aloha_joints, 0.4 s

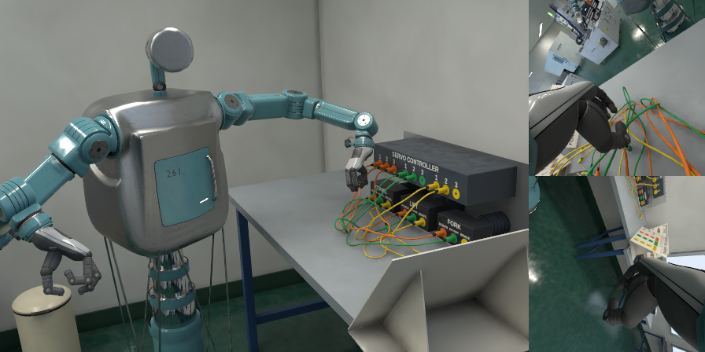R joints -16 50 47 118 79 -83 -72, 371 -498 187, 38 -34 -86, 50 86 -12, 12, tips 17 28 107, 18 66 108, 6 44 74. L joints 45 86 -51 85 127 -69 -104, 406 479 135, 20 2 -98, -8 100 1, 11, tips 18 -28 106, 17 -66 108, 6 -44 74. Torso joints 317. Base. Camera 1282 -916 653, -65 71 -26, 75 66 -7
[0.785, 1.503, -0.893, 1.476, 2.224, -1.203, -1.813, 0.12, 0.018, -0.028, 0.106, 0.017, -0.066, 0.108, 0.006, -0.044, 0.074, -0.285, 0.878, 0.825, 2.061, 1.375, -1.440, -1.252, 0.13, 0.017, 0.028, 0.107, 0.018, 0.066, 0.108, 0.006, 0.044, 0.074, 0.317, 0.000, 0.000, 0.000]

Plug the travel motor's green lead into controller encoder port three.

[0.779, 1.494, -0.895, 1.462, 2.230, -1.210, -1.843, 0.12, 0.018, -0.028, 0.106, 0.018, -0.066, 0.108, 0.006, -0.044, 0.075, -0.285, 0.879, 0.825, 2.062, 1.375, -1.440, -1.252, 0.13, 0.017, 0.027, 0.106, 0.018, 0.066, 0.108, 0.006, 0.044, 0.074, 0.317, 0.000, 0.000, 0.000]
